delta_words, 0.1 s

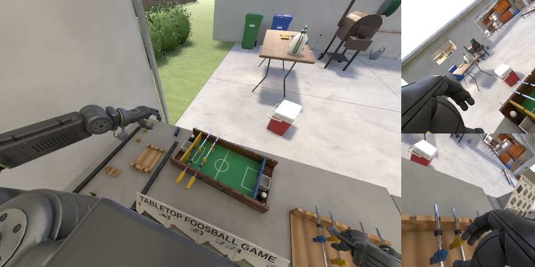R 441 548 25, -1 100 2, 90 0 43, 30, tips 12 18 104, 20 61 105, 5 61 105, -8 34 55, -18 33 50. L -194 390 406, 27 91 30, -61 41 -68, 35, tips 13 -16 104, 20 -63 106, 5 -63 105, -8 -33 56, -18 -33 50. Base. Camera 681, 0 75 66, 100 0 0

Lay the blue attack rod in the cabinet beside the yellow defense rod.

R right 59 down 4 near 75 tipnear 1 cw 20 close 1t500500500i500500500m500500500r500500500l500500500 L right 0 close 1t500499500i500500500l500500500 B500500500
